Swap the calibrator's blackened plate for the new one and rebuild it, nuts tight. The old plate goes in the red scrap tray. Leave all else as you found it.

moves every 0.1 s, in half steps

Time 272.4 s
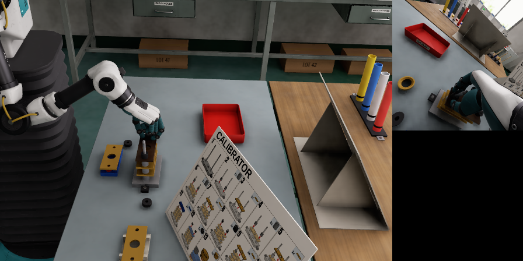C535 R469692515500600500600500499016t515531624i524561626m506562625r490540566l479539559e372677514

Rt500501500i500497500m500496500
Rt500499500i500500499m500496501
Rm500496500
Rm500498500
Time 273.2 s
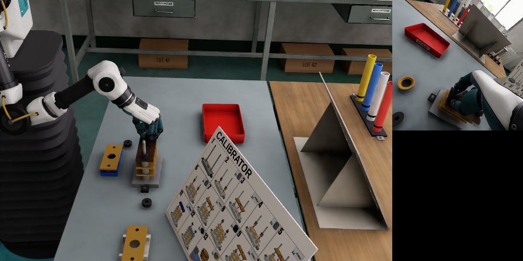C535 R469692515500600500600500499012t515531624i524560625m506558625r490540564l479539557e372677514

R499488503t501508498i499495499m500497499r500500497l501500497
R499480503r500500497
R499474503r500500497l501501498
R499470503r500500497l500501498
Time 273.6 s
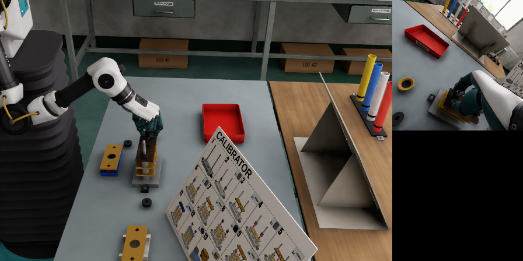C535 R469689515500600500600500499012t515532624i523560626m506558625r490540560l480539554e373676513

R499468503
R499468503t501508498i499494498r500501498l500501498
R497470504t501509498r500501498
R498468505
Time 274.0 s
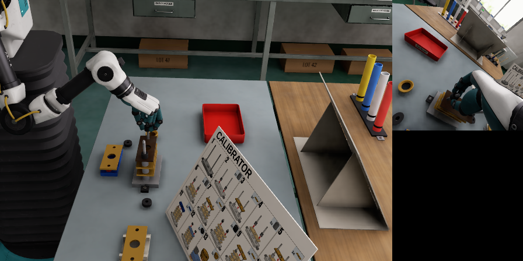C535 R469683515500600500600500499012t514532624i523560626m506558625r490541558l479540552e376676512

R497468504r500501499l500501499
R499468503t502509497i499493498m500496498
R499468503t502510497r499501499
R499468503r499501499l500501499
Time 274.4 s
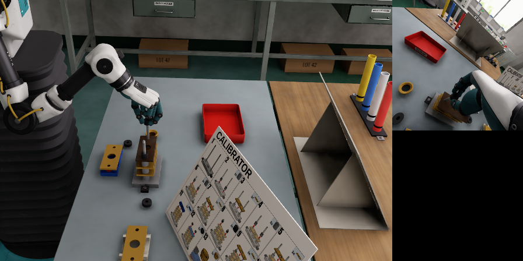C535 R469678515500600500600500499011t514532624i524560626m506558625r490542557l479541551e379675511

R499470503
R498474501r500502499
hold
R499492503
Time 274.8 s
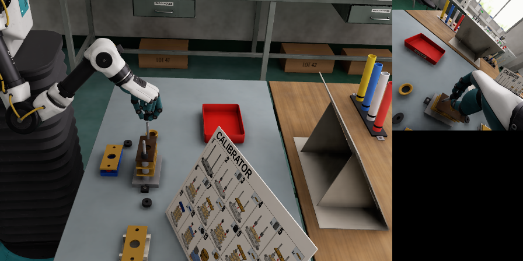C535 R469674515500600500600500499011t515532624i524560626m506558625r490543556l478542551e381673510

hold
hold
R500498491500498500500
R502498477500494500500
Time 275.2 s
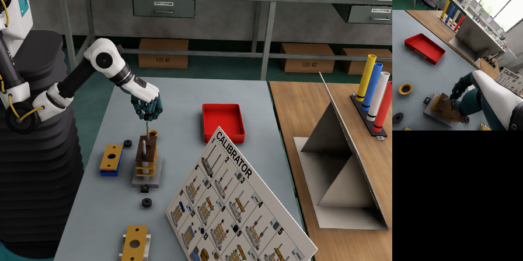C535 R469674514500600500600500500011t515532624i524560626m506558625r490543556l478542551e381673509

R504498454500490500500
R505496433500486500500
R506496417500484500500
R506496408500482500500i499492497m500497499
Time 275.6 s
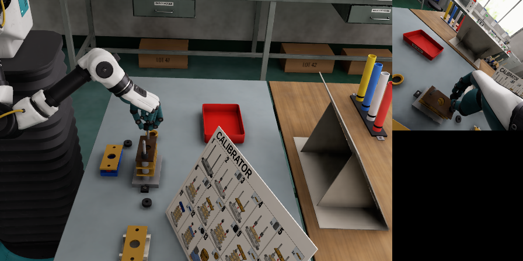C535 R470674500499600500600501510011t515532624i524560626m506558625r490543556l478542551e376662486

R507498405502480499500
R505504406502480499500
R500524415501478497500
R492548426499476498500
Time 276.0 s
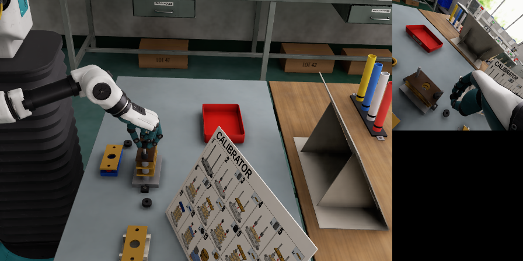C535 R470678482500600500597500524011t514532624i524559625m506558625r490543556l478542551e369638463

R483568439500476500500
R477578449500476500500
R471582459500480500500
R463580469499482498500
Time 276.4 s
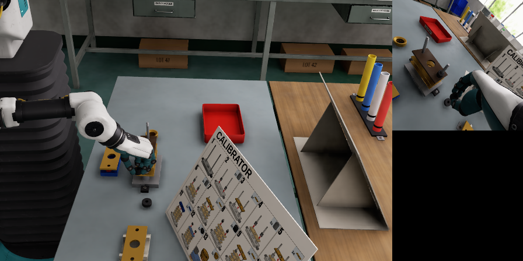C535 R466693472499600500592500538011t514532624i524559625m506558625r490543556l478542551e365633460

R448574481
R439566490
R443562497
R452564502
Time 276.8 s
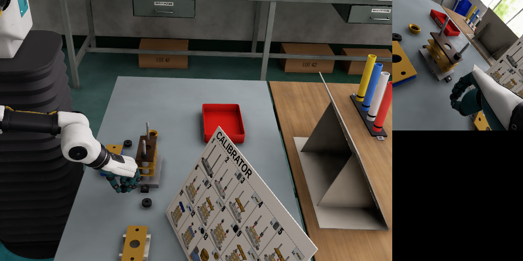C535 R455707470500600500591500541011t514532624i524559625m506558625r490543556l478542551e359630458

R472552503
R489538505t503511497m500498499
R500524504
R502518504
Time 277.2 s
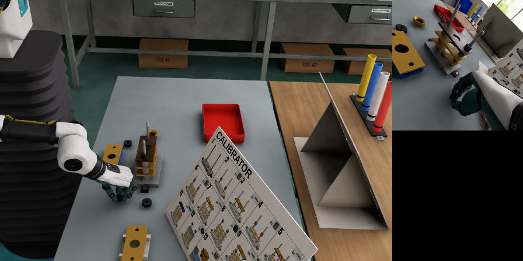C535 R453715470500600500591500541011t515532624i524559625m506558625r490543556l478542551e356638462

R500512504
R499510503
R499506503
hold
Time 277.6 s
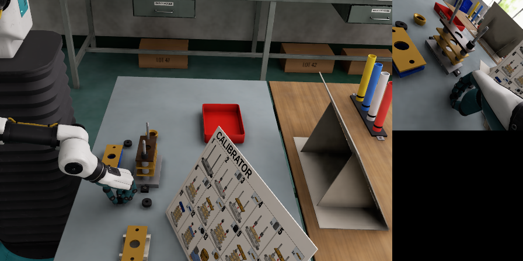C535 R453717470500600500591500541011t515532624i524559625m506558625r490543556l478542551e356642464

hold
Rt502508498i499494498m500499500
Rt501503499i500498499
Rt500499500i500501500m500501500
Rt500497500i500503500m500503500
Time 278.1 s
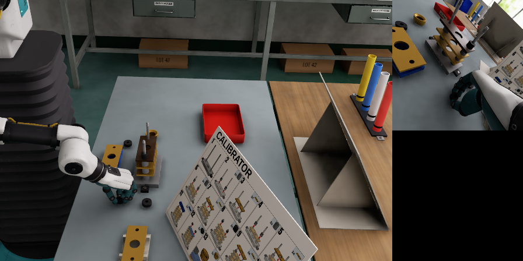C535 R453717470500600500591500541013t515531624i525560625m506558625r490543556l478542551e356642464

Rt500495500i500505500m500506500
Rt500488500i499513500m500513500r500498504l500498504
Rt500492500i499510500r500499503l500499503
Rt500496500r500498507l501498506
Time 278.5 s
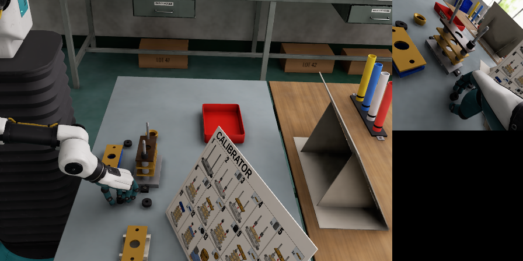C535 R453717470500600500591500541034t515521624i524571625m506569625r490542559l478541553e356642464

Ri500501500r500499504l500499503
Rr500500504l500500503
Rr500500502l500500502
Rr500500502
hold
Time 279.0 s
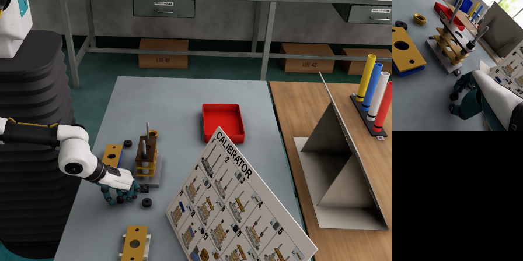C535 R453717470500600500591500541035t515521624i524572625m506572625r490541565l478540558e356642464

Rr500500502l500500501
Rr500499501
Rr500499501
R499490503l501499501
R499480503
R504462503
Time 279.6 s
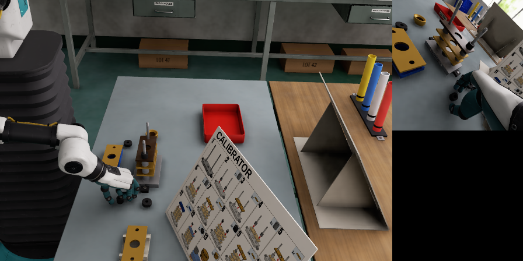C535 R453716470500600500591500541035t515521624i524572625m506572625r490540566l479539559e356640463

R508442503
R524430504
R545428505
R560426508
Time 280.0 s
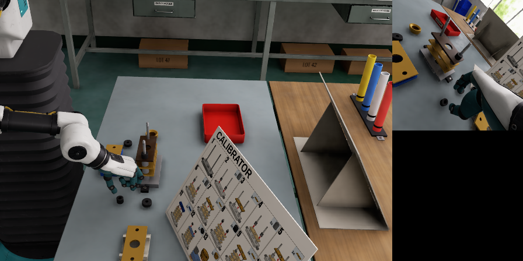C535 R457704471500600500591500541035t515521624i524572625m506572625r490540566l479539560e359631458

R562422512500504500500
R553416521500512500500
R540410532500520500500
R528406538500526500500
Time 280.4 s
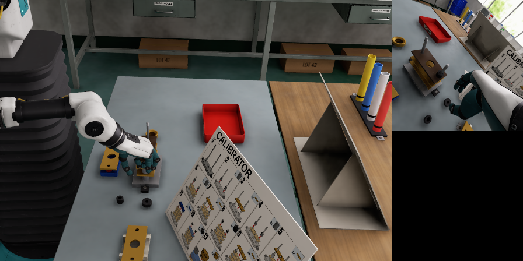C535 R468689474500600500594500535035t515521624i524572625m506572625r490540566l479539560e366633459

R522408540500530500500
R513424549500532500500
R501452562500534500500
R490478565500532500500
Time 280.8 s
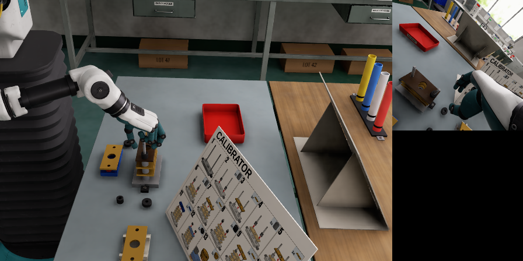C535 R470674483500600500599500514035t515521624i524572625m506572625r490540566l479539560e368636461

R485498561500528500500
R488514544500520500500
R493532526
R496544511
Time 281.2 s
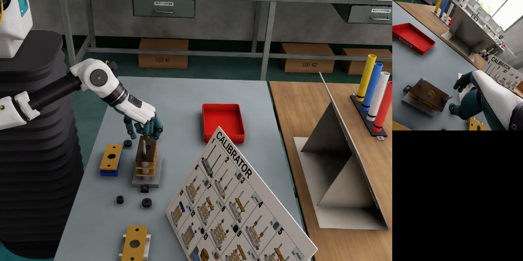C535 R468677492500600501600500499035t515521624i524572625m506572625r490540566l479539560e369652472

R497548504
R499544503
R501538502
R501530502
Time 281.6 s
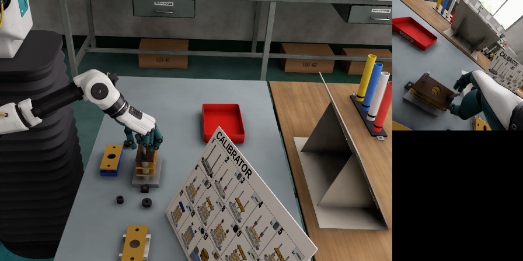C535 R468685492500600501600500500035t515521624i524572625m506572625r490540566l479539560e367658478

R501526502
R499522503
R499520503
R501514502
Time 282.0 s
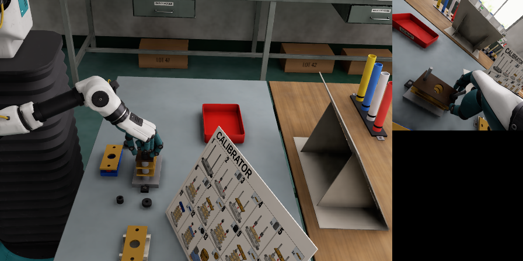C535 R468691492500600500600500500035t515521624i524572625m506572625r490540566l479539560e366661481

hold
hold
hold
Rt500505500i500495500m500496500
hold
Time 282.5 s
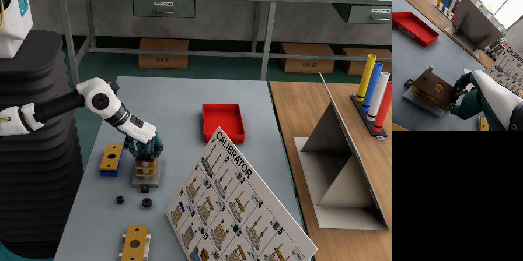C535 R469692492500600500600500500034t515522624i524571625m506571625r490540566l479539560e366661481

Rt500505500i500495500m500496500
Rt500504500i500495500m500496500
Rt500504500i500495500m500496500
Rt500504500i500495500m500496500
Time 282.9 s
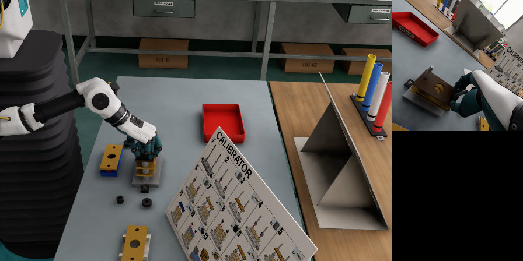C535 R469692492500600500600500500021t515528624i524564625m506565625r490540566l479539560e366661481

Rt500504500i500495500m500496500
Rt500504500i500495500m500496500
Rt500505500i500498500m500495500
Rt500499499i500500499m500495500
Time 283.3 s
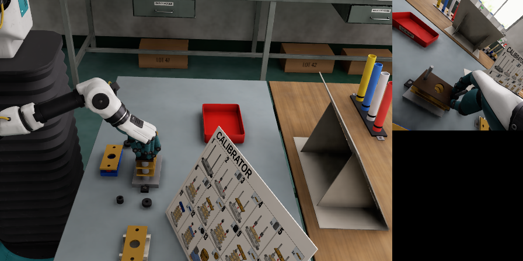C535 R469692492500600500600500500014t515531625i524561626m506561625r490540566l479539560e366661481

Rt500502499i499497499m499500500
Rt500507498i499494499m500499499r500500499l500500499
Rt501510498i499493499m500498499r500500497l500500497
Rm500497498
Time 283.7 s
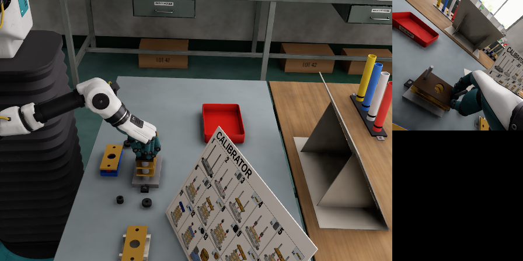C535 R469692492500600500600500500013t515532624i524560626m506560625r490540565l479539558e366661481

Ri499494498r500500497l501500497
Rr500500497l501501497
R499494503t501509498i498493498
R499486503r500500497l500500498
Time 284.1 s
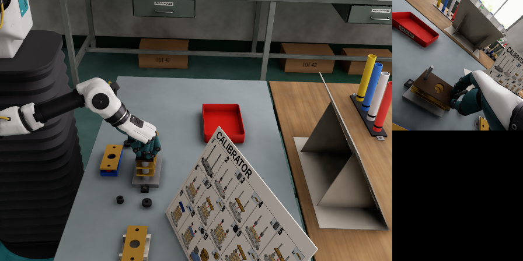C535 R469692492500600500600500500012t515532624i524560626m506560624r490540561l480540555e366661481

R499476503t502510497m500497499r500500497l500500498
R499470503l500500498
R499470503i499492497r500501498l500501498
R499468503500502500500
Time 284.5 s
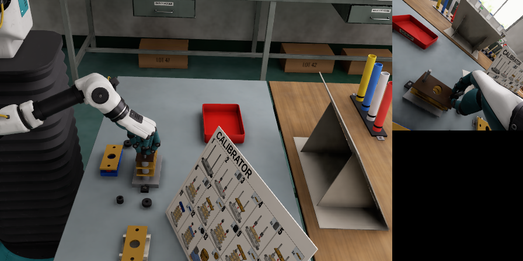C535 R468687492500600500600500500012t515533624i524560626m506560625r490540558l479540552e367659479

R499468503r500501499l500501499
R499468503r499501499l500501499
R501468502
R501468502t502510497m500496498r500501499
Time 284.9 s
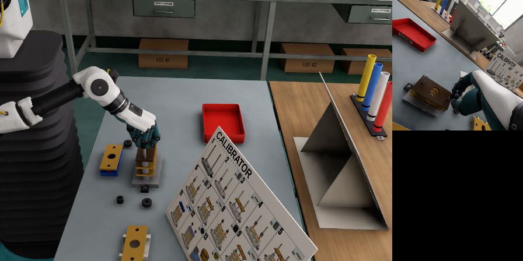C535 R468682492500600500600500499012t515533624i524560626m506560625r490541557l479541551e368656476

R498470501t502511497r500501499
R498470501m500496499
R499472503i498492497r500502499
R501472502
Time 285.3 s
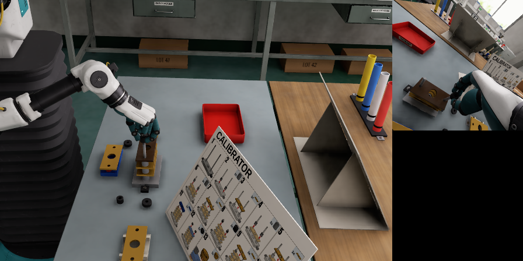C535 R468677492500600500600500499012t515533624i524560626m506560625r490542556l478541551e369652473

R501478502
R499486503
R499494503t501508498i499493498m500498499
hold
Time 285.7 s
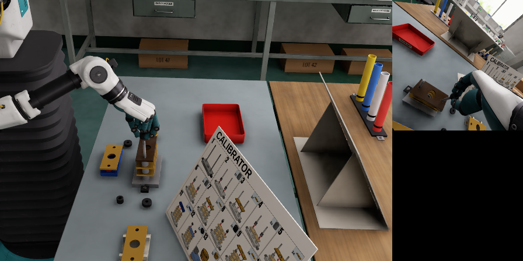C535 R468674492500600500600500499012t515533624i524560626m506559625r490543556l479541551e370650471

Rr499500500
Rt502508498
R503496496500496500500
R506496490500490500500
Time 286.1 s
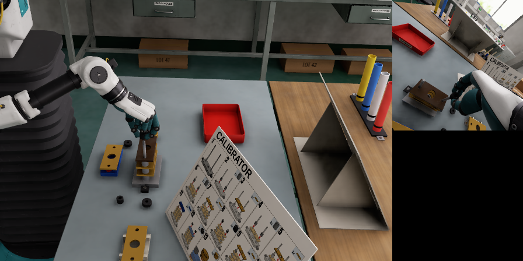C535 R468674491500600501600500500012t515532624i525560626m506560625r490543556l478541551e370649470

R512498479500482500500
R513502467500476500500
R512508456500470500500
R508518449500468500500t502510497
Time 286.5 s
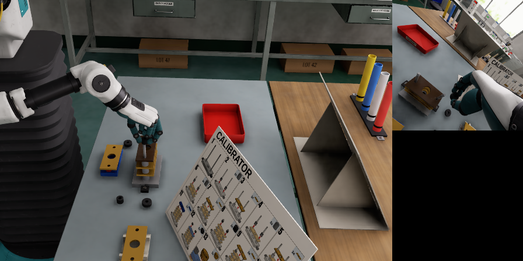C535 R471675485500600500599500515012t515532624i525560626m506560625r490543556l478541551e369639463

R501538444499472498500t502511497i498492498m500497499
R492556439499478498500t502512496i498492497
R484568436500480500500t502511497i498491497
R480568436500480500500
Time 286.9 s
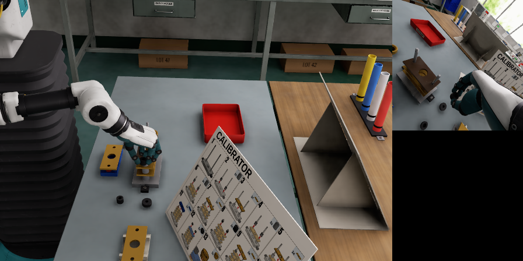C535 R470685473500600500595500532012t515533624i524560626m506560625r490543556l478541551e367633460

R474568439500482500500
R469570442500486500500
R459570449500492500500
R454568456
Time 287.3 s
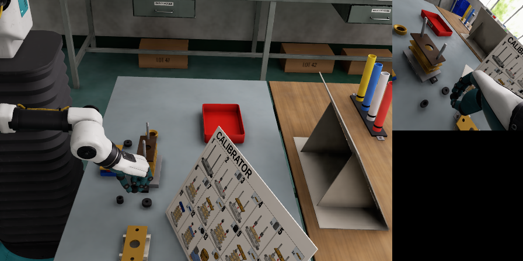C535 R464700461500600501591500541012t515533624i525560626m506559625r490543556l478541551e365633459

R458564469
R470560479
R483548493
R493534499
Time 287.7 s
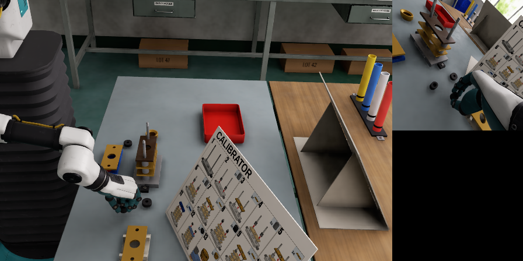C535 R457712456500600501591500541012t515533624i525560626m506559625r490543556l478541551e363637461

R499522503
R499516503
R500512504
R499508503
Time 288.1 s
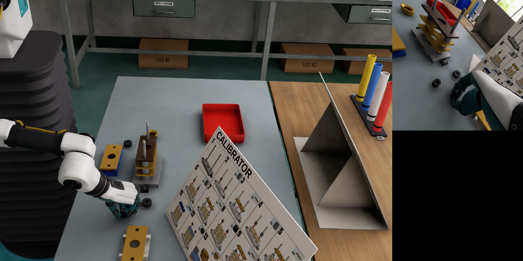C535 R457716456500600500591500541012t515533624i525560626m506559625r490543556l478541551e363641464

hold
hold
hold
Rt501506499i499496499m500498499
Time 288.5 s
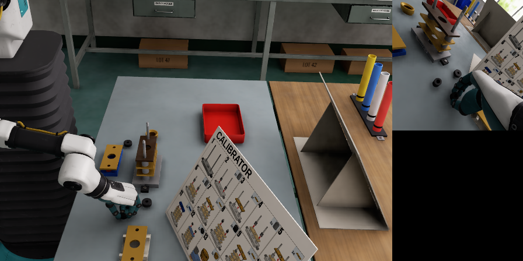C535 R457717456500600500591500541012t515533624i525560626m506559625r490543556l478541551e363642464

Rt500499500i500499500m500499500
Rt500498500i500502500m500502500
Rt500496500i500504500m500505500
Rt500491500i500512500m500512500r500499502l500499501
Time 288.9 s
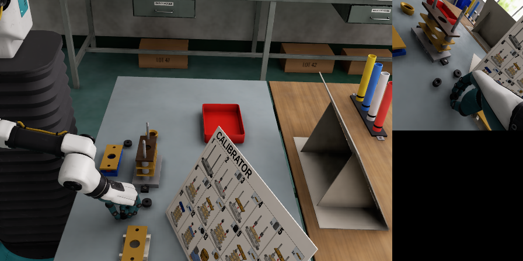C535 R457717456500600500591500541017t515530625i525562626m506561625r490543556l478541551e363642464

Rt500490499i499511499m500511500r500498505l500498505
Rt500494499r500499504
Rt500498500i499502500r500498506
Rr500499505l501500502
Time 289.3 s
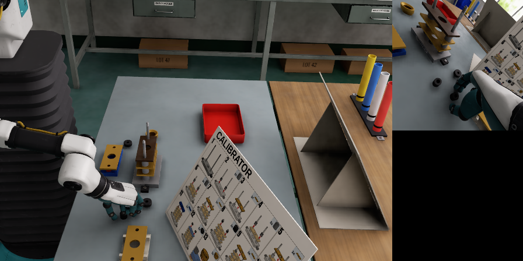C535 R457717456500600500591500541036t515521624i524573625m507572625r490541561l478539555e363642464

hold
Rl500500502
Rr500500502l500500502
hold
Rl501500502
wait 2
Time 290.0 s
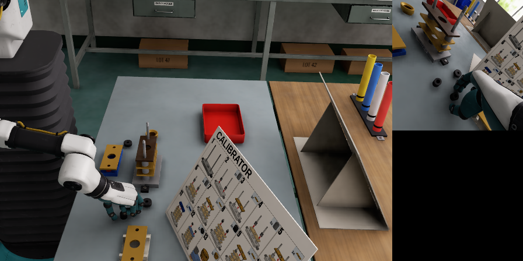C535 R457717456500600500591500541036t515522624i523572626m507572625r490540566l479539559e363642464

R501486502
R501472502
R504448504
R509432509
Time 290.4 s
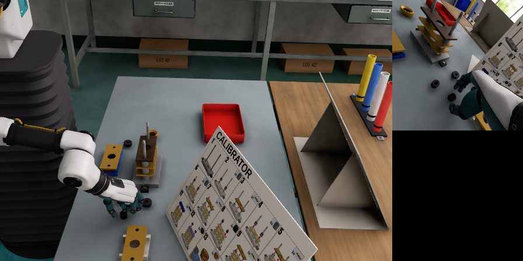C535 R458713456500600500591500541036t515522624i523572626m507572625r490540566l479539560e363638462

R525420523
R538420537
R543422550500504500500
R536426551500508500500
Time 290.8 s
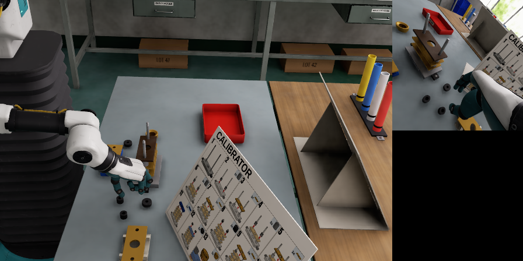C535 R464698462500600500591500540036t515522624i523572626m507572625r490540566l479539560e365631459

R520450537500508500500
R506476517
hold
hold
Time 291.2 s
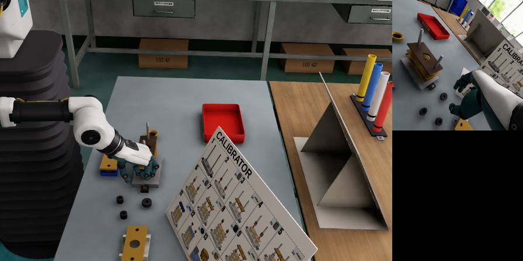C535 R467691466500600500593500537036t515522624i523572626m507572625r490540566l479539560e366630458

hold
R510468524500510500500t500488500i500511500m500511501
R518440549500518500500t500483500i500516500m500516501
R523418569499524498500m500514500
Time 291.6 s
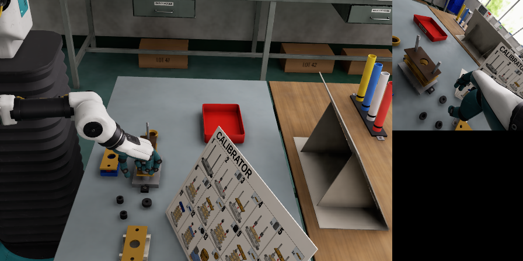C535 R468687470500600500595500532054t515512625i524581626m507582626r490540566l479539560e366629458

R519422575500526500500
R512438583500526500500
R505458591500526500500
R495478598500524500500
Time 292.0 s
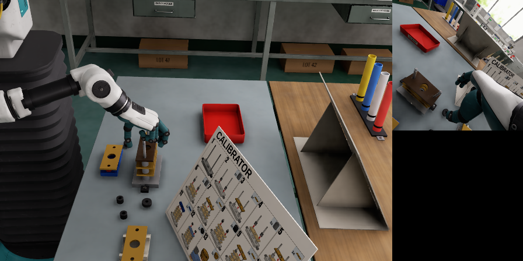C535 R471675485500600500599500515068t515505624i524588626m507588625r490540566l479539560e370641464

R489490599500522500500
R487500591500520500500
R490506579498516501500
R493522550498510501500
